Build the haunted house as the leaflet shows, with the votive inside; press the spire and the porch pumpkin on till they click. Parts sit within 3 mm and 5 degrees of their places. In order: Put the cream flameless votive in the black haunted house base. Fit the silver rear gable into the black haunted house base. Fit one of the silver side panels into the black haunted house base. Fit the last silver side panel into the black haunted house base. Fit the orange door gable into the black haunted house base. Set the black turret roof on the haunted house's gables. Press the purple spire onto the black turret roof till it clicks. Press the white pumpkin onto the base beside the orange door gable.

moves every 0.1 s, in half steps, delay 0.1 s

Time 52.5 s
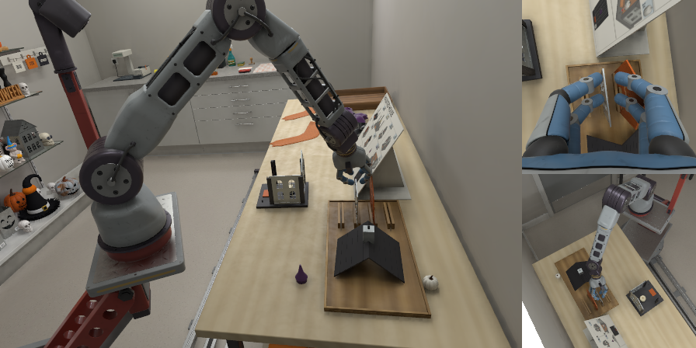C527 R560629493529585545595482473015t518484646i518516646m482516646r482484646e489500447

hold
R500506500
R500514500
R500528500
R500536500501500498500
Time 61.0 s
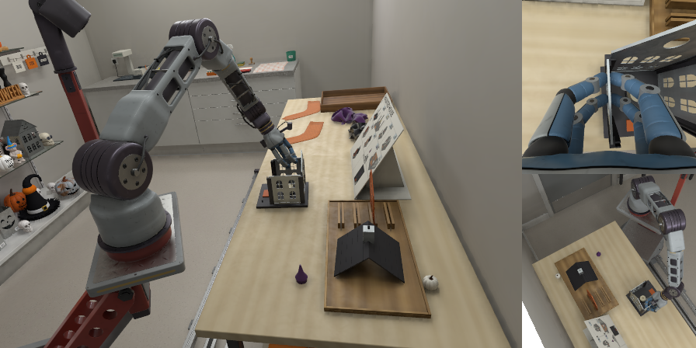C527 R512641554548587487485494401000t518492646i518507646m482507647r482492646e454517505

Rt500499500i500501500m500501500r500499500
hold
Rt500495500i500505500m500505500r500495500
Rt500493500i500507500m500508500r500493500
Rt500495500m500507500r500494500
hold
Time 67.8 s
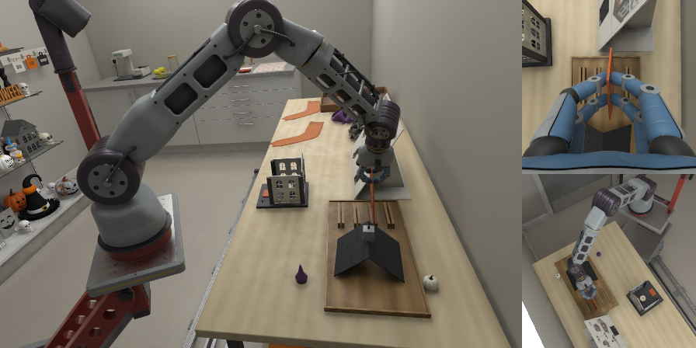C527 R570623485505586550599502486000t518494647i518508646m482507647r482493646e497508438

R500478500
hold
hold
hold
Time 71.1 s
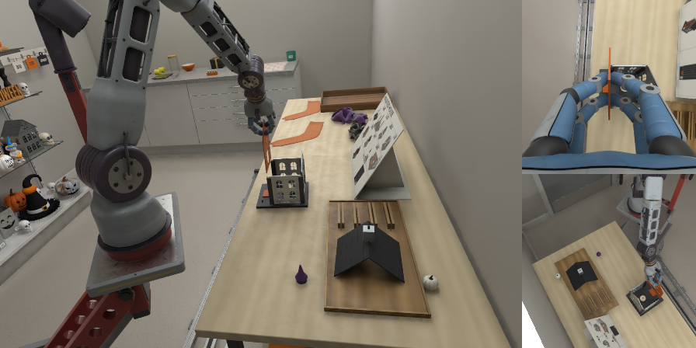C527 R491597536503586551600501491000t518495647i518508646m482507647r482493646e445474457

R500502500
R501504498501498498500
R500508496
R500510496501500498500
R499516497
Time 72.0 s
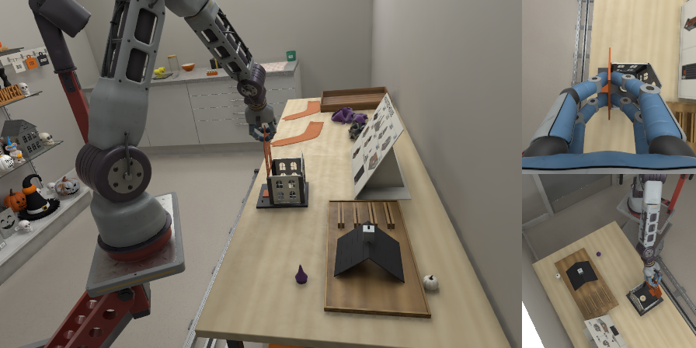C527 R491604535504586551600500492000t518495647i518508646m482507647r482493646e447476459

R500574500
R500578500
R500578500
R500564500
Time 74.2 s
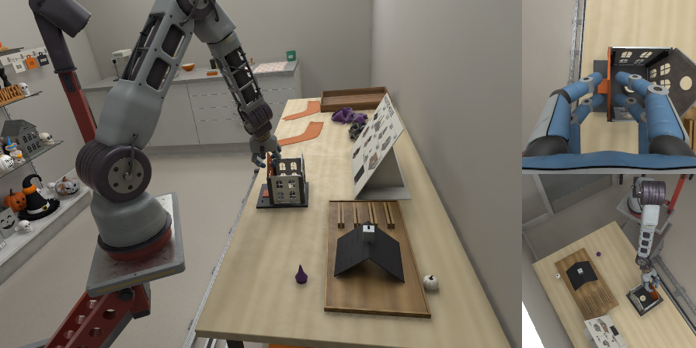C527 R491628535504586551600500492017t519484647i518517646m482516647r482483647e460489473

hold
hold
R500484500t500497500i500503500m500503500r500497500
R503466495501502498500t500494500i500506500m500507500r500494500
R515456474504514500500t500490500i500510500m500510500r500491500
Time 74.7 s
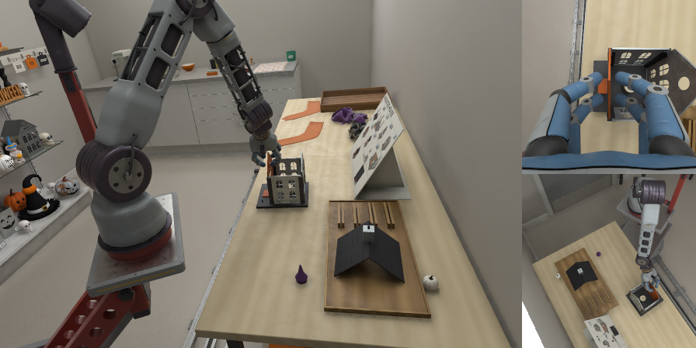C527 R491626535504586551600500492018t519483647i518517646m482517647r482483647e460489472

R533460450508528502500t500489500i500511500m500512500r500489500
R552476425505540504500t500490500i500511500m500511500r500489500
R562494410498546508500
R564504405490548511500
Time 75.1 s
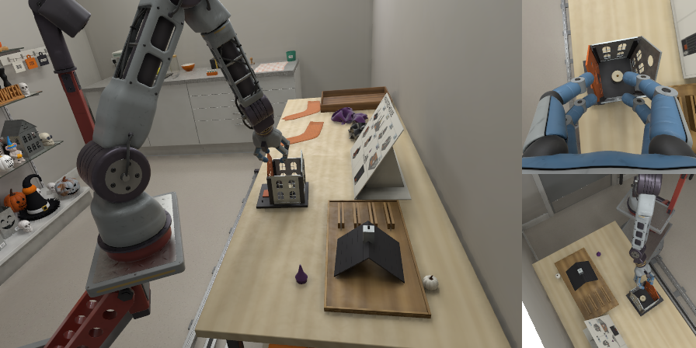C527 R499619524514584552595503470043t519470647i518529647m482529647r482471647e458483463

R563504408485548513500
R558502417482544509500
R556502421480542504500
R557502419480544495500
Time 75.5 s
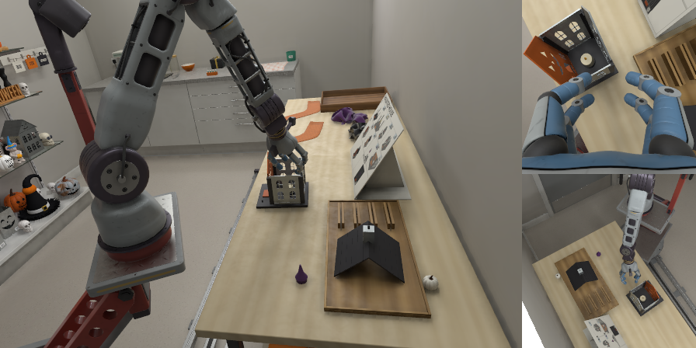C527 R512620505522590537581505441047t519468647i518532647m482532647r482468647e461481456

R562502414480546490500
R551504423486542489500
R541504438490534488500
R536502449493528488500
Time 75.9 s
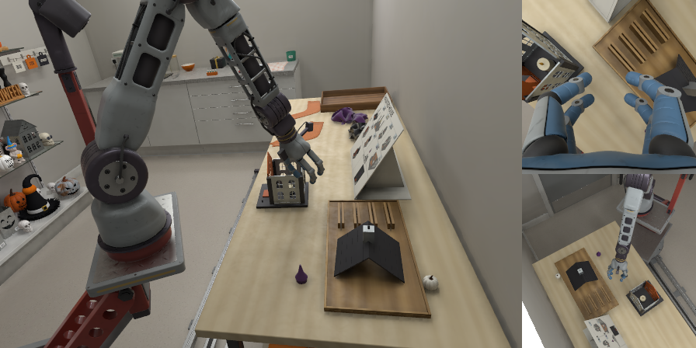C527 R524621488535592518559494420047t519468647i518532647m482532647r482468647e462481452

R535502450495526487500
R537504447498528486500
R541504440503532484500
R546504433511534483500
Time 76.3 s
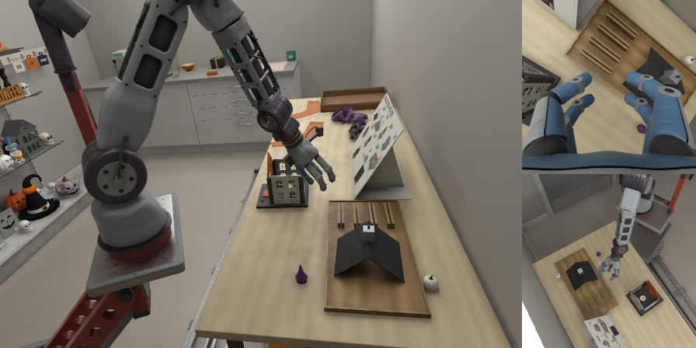C527 R532621477546588508541487410047t519468647i518532647m482532647r482468647e465482451

R551504423518538482500
R559506411524544483500
R570506398523550485500
R575506392517554488500
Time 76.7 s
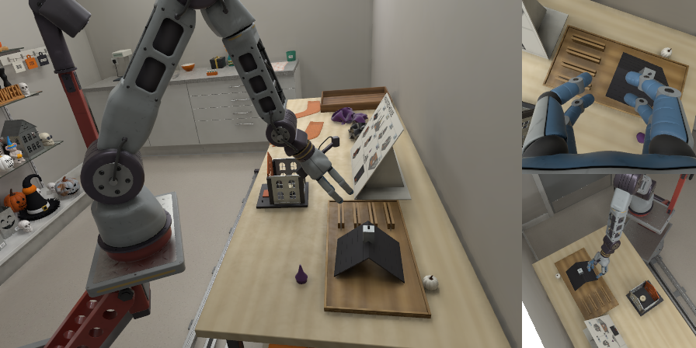C527 R544622460558581505513497401047t519468647i518532647m482532647r482468647e471484445

R571508401507550495500
R557512419498544504500
R536520449495528506500
R516524477496514505500
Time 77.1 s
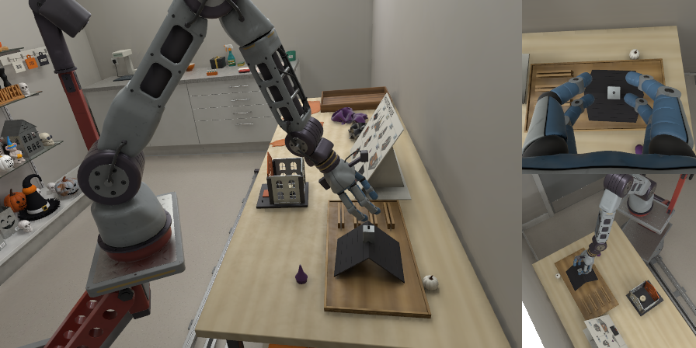C527 R558624440558580488479501402047t519468647i518532647m482532647r482468647e479488437

R506516492
hold
hold
hold
hold
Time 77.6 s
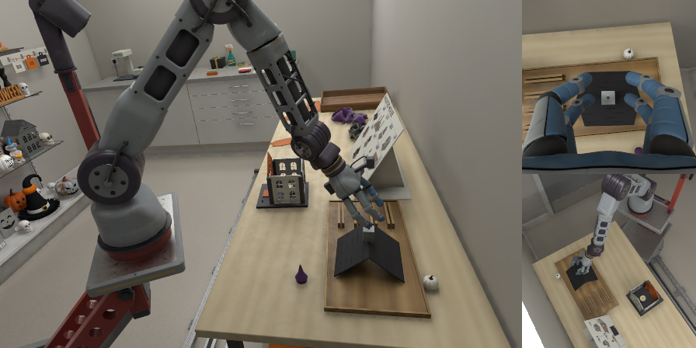C527 R559627439557581485476499403047t519468647i518532647m482532647r482468647e482491438

R501506503
R501514503
R504528502
R504538502503498499500
R504548502
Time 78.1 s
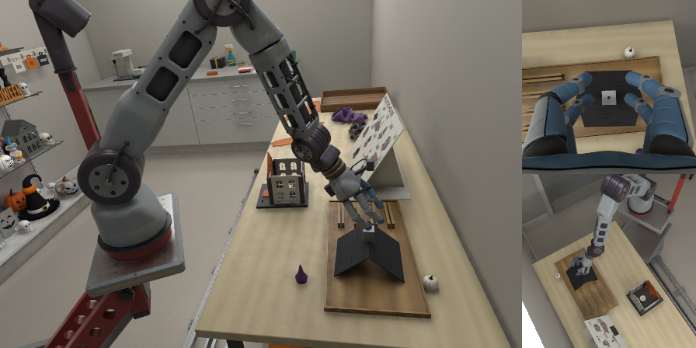C527 R559629439557581485476499403047t519468647i518532647m482532647r482468647e484493438

R500546500
R499536502
R500522500
R500510500
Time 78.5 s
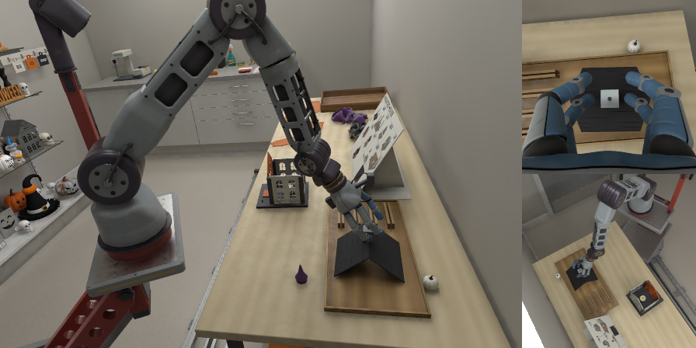C527 R559638439557581486477500403047t519468647i518532647m482532647r482468647e490500439

hold
hold
hold
Rt500510500i500491500m500491500r500509500
Rt500516500i500491501m500491501
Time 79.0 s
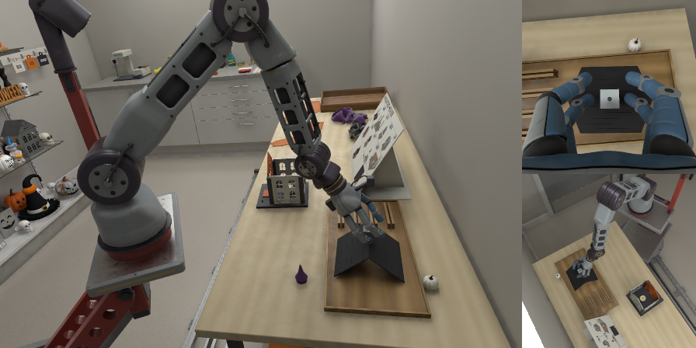C527 R559640439557581487477500403047t519468647i518532647m482532647r482468647e491501439

Rt500516500i500491501m500491501r500510501
Rt500517498i500491500m500490500r500510500
Rt500514498i500490499m500489499r500510499
Ri500489499m500489498r500511498
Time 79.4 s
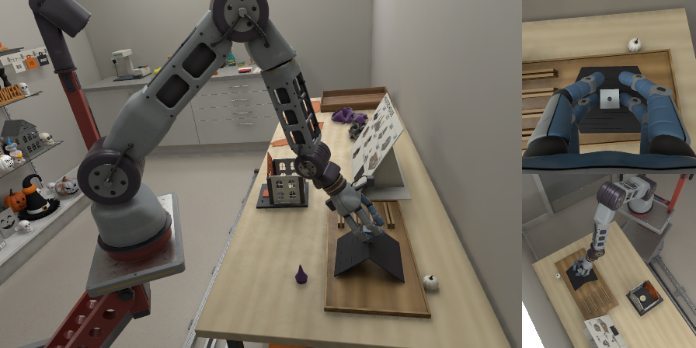C527 R559640439557581487477500403016t519489646i518521647m482522648r482480648e491501439

Ri500489498m500487497r500512497
Ri500489498r500512497
Ri500491498
hold
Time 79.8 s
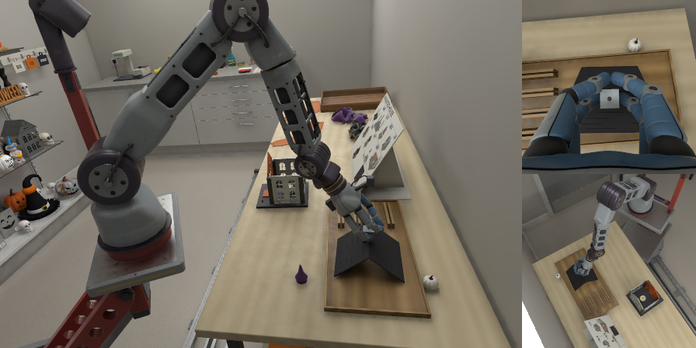C527 R559640439557581487477500403000t519495645i518509646m482520648r482481648e491501439

hold
Rt500501501i500499501m500495499r500504499
Ri500497501
Rm500495498
Rt500503498i500494497m500488496r500511496
Rt500510494i500486492m500479492r500520492
Rt500516491i500477487m500470487r500529487
Rt500517490i500476485m500468485r500531485
Ri500476486
hold
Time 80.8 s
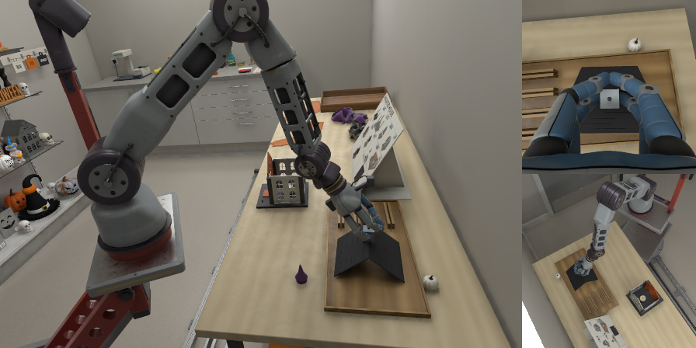C527 R559640439557581487477500403000t519496645i518506646m482520648r482482647e491501439

R500496500
R500486500
R500472500
R500456500
R500454500
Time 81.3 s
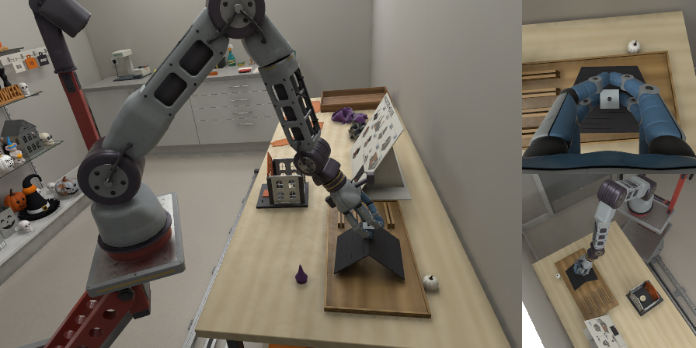C527 R559636439557581487477500403000t519496645i518506646m482520648r482482647e489499439

R500464500
R500480500
hold
hold
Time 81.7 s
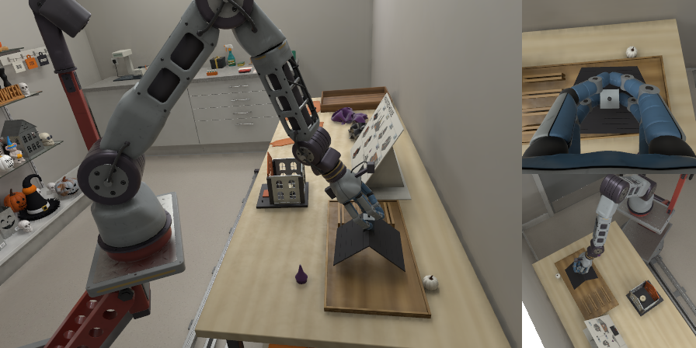C527 R559630439557581487477500403000t519496645i518506646m482520648r482482647e485494438

hold
R499482502
R498462508499498497500
R493438528499492497500
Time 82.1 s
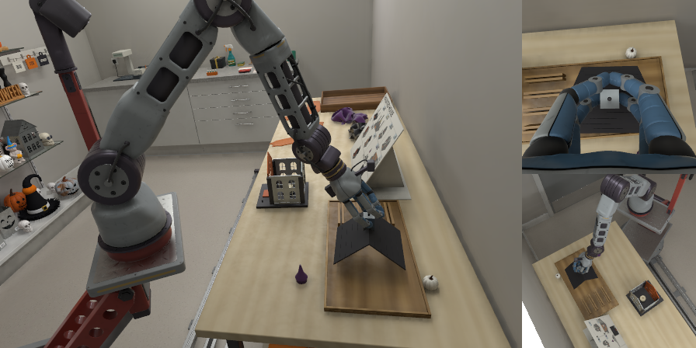C527 R559628439558581487477500403000t519496645i518506646m482520648r482482647e484493438

R488426552499482497500
R482430578497472501500
R479446599498466504500
R476458608499460506500
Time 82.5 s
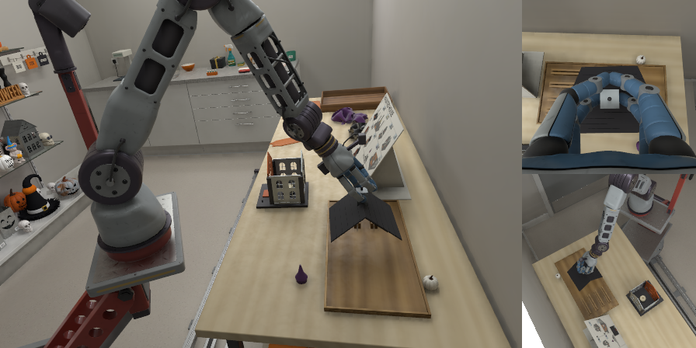C527 R556614452560580494492499400000t519496645i518506646m482520648r482482647e473484439

R476460608500458504500
R474464608500456504500
R470464608502454505500
R463464607503452504500
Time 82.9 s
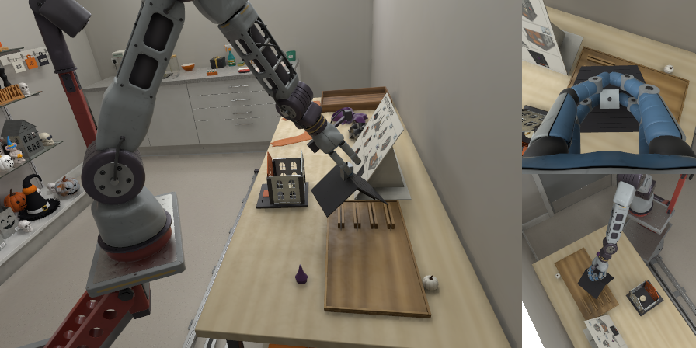C527 R551607475556582511522498402000t519496645i518506646m482520648r482482647e465480444

R460464605503452504500
R452462608501448503500
R445458609502444501500
R435458606502442501500
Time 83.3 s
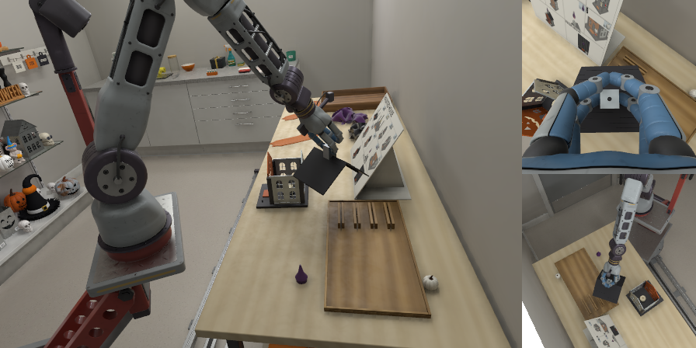C527 R541599498547583531555500416000t519496645i518506646m482520648r482482647e458477447

R429460604503442499500
R423462598502440496500
R420468595503440495500
R420482590504442495500
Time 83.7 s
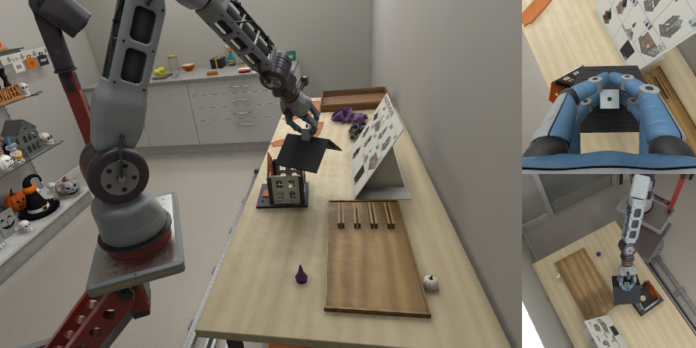C527 R525591519532582548584499446000t519496645i518506646m482520648r482482647e451474449

R425502586504444495500
R435532573503452499500
R450556558502464501500
R469574536500476504500
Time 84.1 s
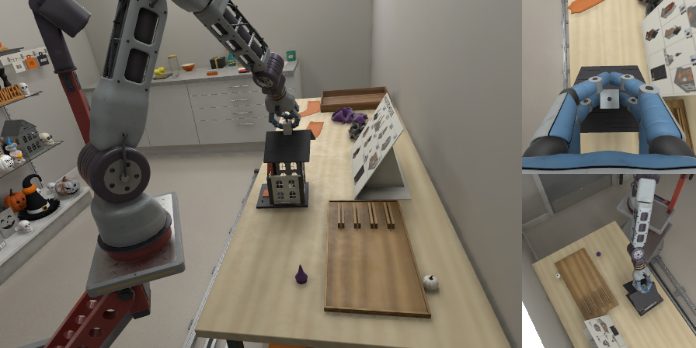C527 R510594536515580558598497479000t519496645i518506646m482520648r482482647e451476454

R484576519497486505500
R495558506
R496536503
R498516499
